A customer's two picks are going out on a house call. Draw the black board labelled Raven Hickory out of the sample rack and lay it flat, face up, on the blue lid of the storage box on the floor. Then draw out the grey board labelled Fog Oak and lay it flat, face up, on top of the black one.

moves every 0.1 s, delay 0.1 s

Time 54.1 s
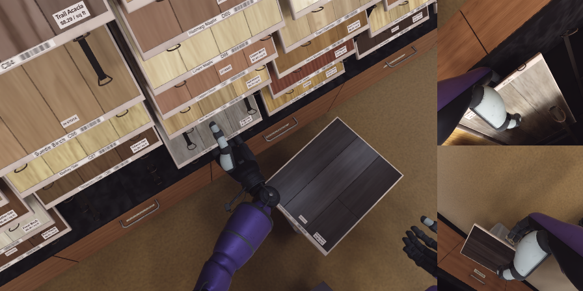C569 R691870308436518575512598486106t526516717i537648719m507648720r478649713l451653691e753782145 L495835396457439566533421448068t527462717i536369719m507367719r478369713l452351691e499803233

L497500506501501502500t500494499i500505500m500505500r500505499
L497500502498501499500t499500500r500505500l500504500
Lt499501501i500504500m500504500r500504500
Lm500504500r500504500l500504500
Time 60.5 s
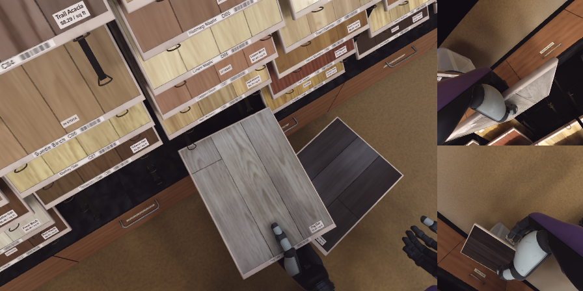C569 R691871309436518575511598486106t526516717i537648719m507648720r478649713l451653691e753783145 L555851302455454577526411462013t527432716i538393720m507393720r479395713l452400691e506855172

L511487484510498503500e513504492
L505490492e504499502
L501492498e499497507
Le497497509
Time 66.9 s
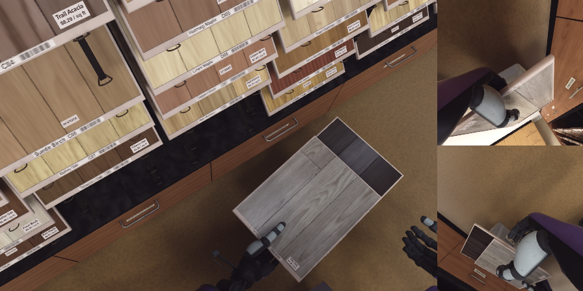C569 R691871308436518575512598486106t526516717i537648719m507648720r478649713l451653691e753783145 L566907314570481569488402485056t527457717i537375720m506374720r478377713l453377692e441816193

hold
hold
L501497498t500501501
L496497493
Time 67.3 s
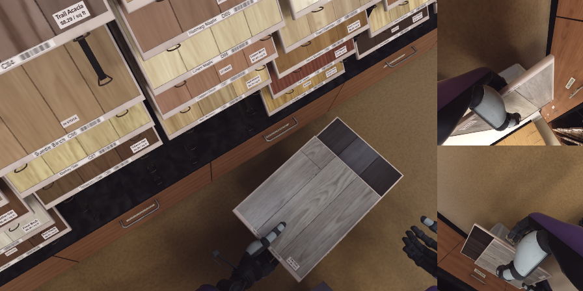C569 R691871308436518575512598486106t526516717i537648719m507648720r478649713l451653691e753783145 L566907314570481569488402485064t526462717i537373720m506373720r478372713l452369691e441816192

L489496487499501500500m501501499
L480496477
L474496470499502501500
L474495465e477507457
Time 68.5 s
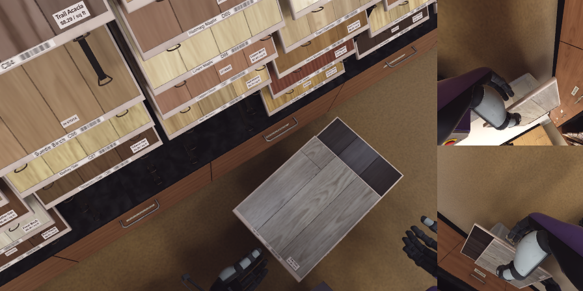C569 R691870309436518575511598486106t526516717i537648719m507648720r478649713l451653691e753783145 L540903287574487566491401492063t526463718i537373720m507374719r478372713l452369691e422820149

L509483499
L515484505501499499500
L517490511
L521494514
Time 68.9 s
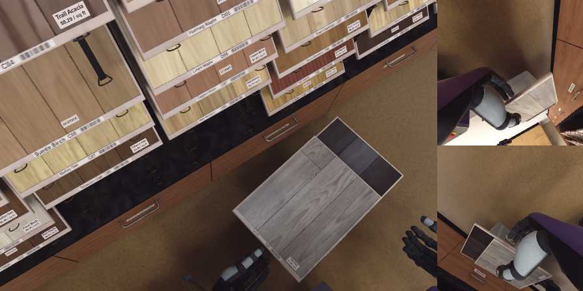C569 R691870308436518575512598486106t526516717i536648719m507648720r478649713l451653691e753783145 L544898289574488567491401492063t526463718i537373720m507374719r478372713l452369691e426826144

L521497516
L522496517
L522496519
L524497519
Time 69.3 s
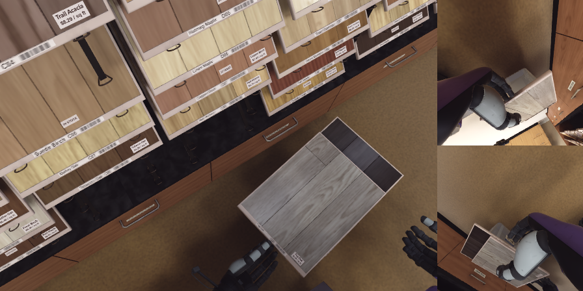C569 R691870308436518575512598486106t526516717i537648719m507648720r478649713l451653691e753783145 L552898296573487567491401491063t526463718i537373720m507374719r478372713l452369691e434832149

L524498519e518509523
L523498517e518508522
L521498518i499499500e519508521
L522497518e519508521
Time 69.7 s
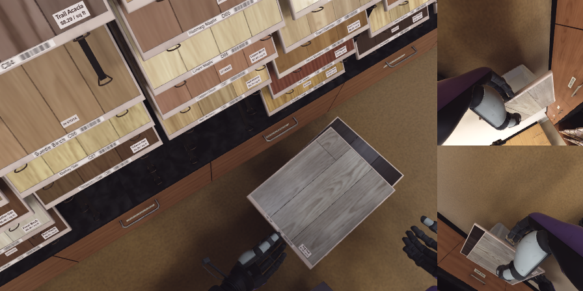C569 R691870308436518575512598486106t526516717i536648719m507648720r478649713l451653691e753783145 L560898304573486567490401490063t526463718i537374719m507374719r478372713l452369691e442837156

L522497518m499499501e520508521
L521497517e522509517
L519497516e521509515
L516497513i501499500e518506514
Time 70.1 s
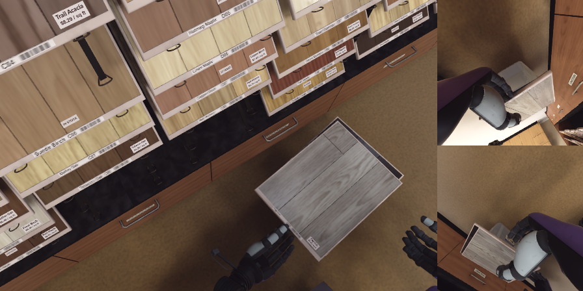C569 R691870308436518575512598486106t526516717i537648719m507648720r478649713l451653691e753783145 L568898312573486567490401491063t526463718i536374719m507373719r478372713l452369691e450841162

L513497511
L510497509
L509498506
L506498503
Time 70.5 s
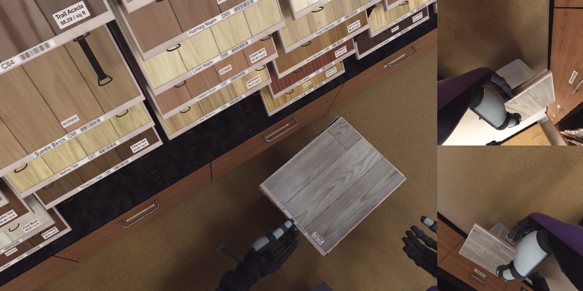C569 R691870309436518575512598486106t526516717i537648719m507648720r478649713l451653691e753783145 L572898315573487567490401491063t526463718i537373719m506373719r478372713l452369691e454842165

hold
Lm501499500
Lm501499501
Lt500501500m501498501l500499500
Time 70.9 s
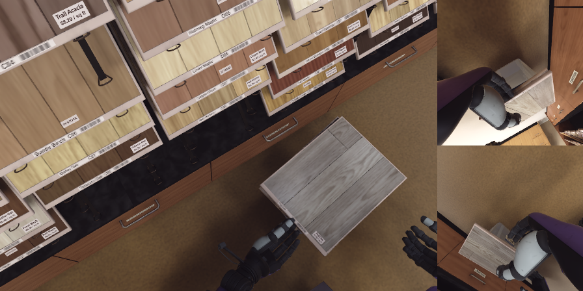C569 R691870308436518575512598486106t526516717i537648719m507648720r478649713l451653691e753783145 L573898315573487567491401491063t526463718i537373719m507374719r478372713l452369691e455842164

L500496499t500507500i500491501m500490501r500493500l500493500
L497493496t500501500i500496501m500495501r500499500l500499500
L492490491t500508500i500492500m500488501r500493500l500493500
L487486486t500501499i500501499m500500499r499500500l500500499
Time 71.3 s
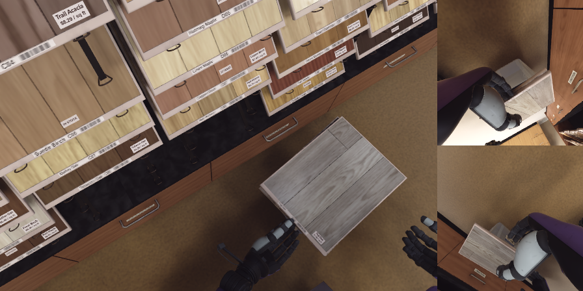C569 R691871309436518575511598486106t526516717i537648719m507648720r478649713l451653691e753783145 L571895314573487567490401491075t526467718i537367720m507366720r478368713l452364692e453842162

L482482481t500509499i500494499m500494499r500492500l500492500
L480478478t500502500i499500500m500502500r500499500l500495500
L480474478500500500500t500509500i500491500m500493500r500491500l500492500e475489482
L482470480500499501500t500501500i500499500m500499500r500498500l500497500e478490484
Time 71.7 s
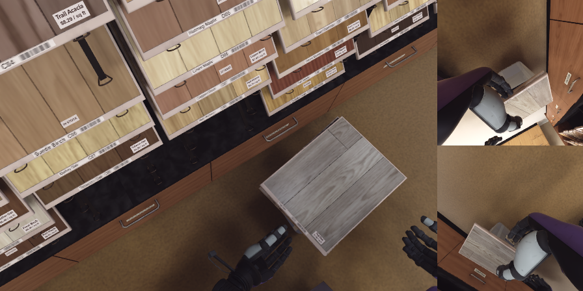C569 R691871309436518575511598486106t526516717i537648719m507648720r478649713l451653691e753783145 L561887305572490568492401493086t526474718i537362719m507362720r478362713l452356691e444840151

L485465482499499502500t500509500i500491500m500491500r500491500l500494500
L486463483498498502500t500515500i500485500m500485500r500485500l500487499
L489464486498498502500t500520500i500480500m500480500r500480500l500483497
L492469488499498501500
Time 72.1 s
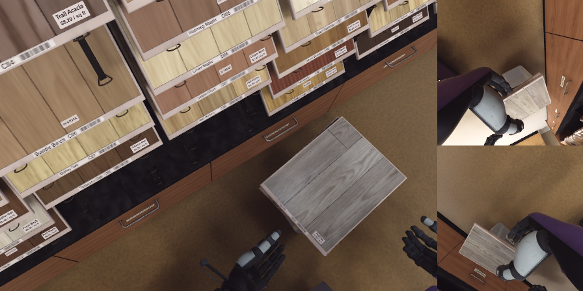C569 R691870309436518575511598486106t526516717i537648719m507648720r478649713l451653691e753783145 L553872298570499571499400499120t526491718i537345720m507344720r478344713l452340690e438837145

L495476492500499500500
L498484494501499500500
L500491498
L501497499
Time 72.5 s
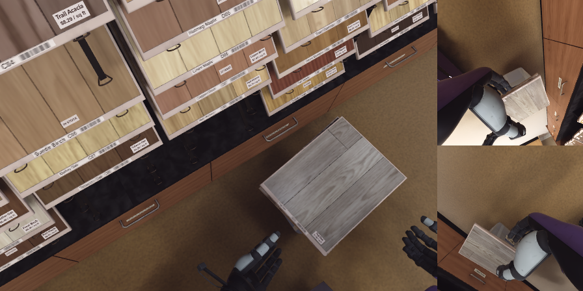C569 R691870308436518575511598486106t526516717i537648719m507648720r478649713l451653691e753783145 L551865295568502573502400501132t526497718i537339719m507339719r478338713l452337689e437836144

L501499499
hold
hold
hold
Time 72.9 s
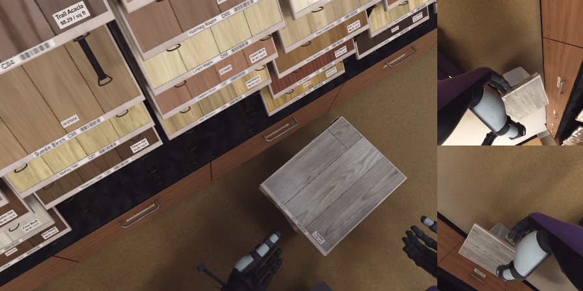C569 R691870308436518575512598486106t526516717i537648719m507648720r478649713l451653691e753783145 L551865295568500573500400499132t526497718i537339719m507339719r478338713l452337689e437836143

hold
hold
hold
hold
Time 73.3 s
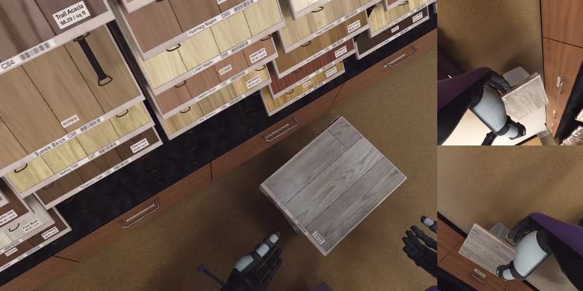C569 R691870308436518575512598486106t526516717i537648719m507648720r478649713l451653691e753783145 L551865295568500573500400499132t526497718i537339719m507339719r478338713l452337689e437836143

hold
hold
hold
hold
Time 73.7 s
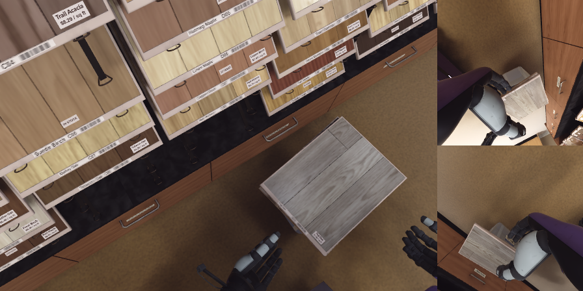C569 R691870309436518575512598486106t526516717i537648719m507648720r478649713l451653691e753783145 L551865295568500573500400499132t526497718i537339719m507339719r478338713l452337689e437836143

hold
hold
hold
hold
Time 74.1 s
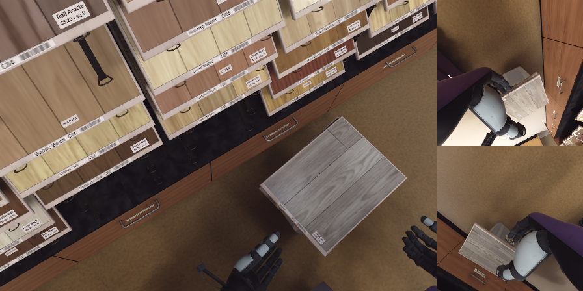C569 R691870309436518575512598486106t526516717i537648719m507648720r478649713l451653691e753783145 L551865295568500573500400499132t526497718i537339719m507339719r478338713l452337689e437836143

done
